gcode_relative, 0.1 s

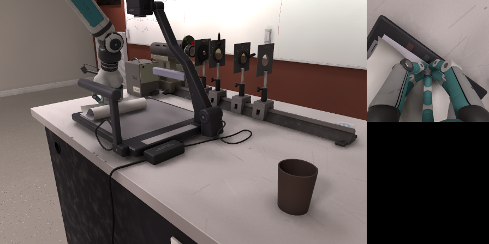R 647 -243 56, 21 21 -96, 48 -88 -9, 17, tips 0 -17 147, 15 -5 146, 10 13 146, -10 13 146, -15 -5 146. Camera -420 -603 379, 94 6 -35, 6 -100 -2

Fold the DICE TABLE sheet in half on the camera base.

G91 G1 X1.0 Y1.3 Z1.1 A0.6 B0.0 C0.1 S24.0
M100 (thumb) 0.0 1.7 0.0
M100 (index) -2.0 -0.1 0.0
M100 (middle) -1.2 -1.0 -0.1
M100 (ring) 0.2 -0.9 -0.2
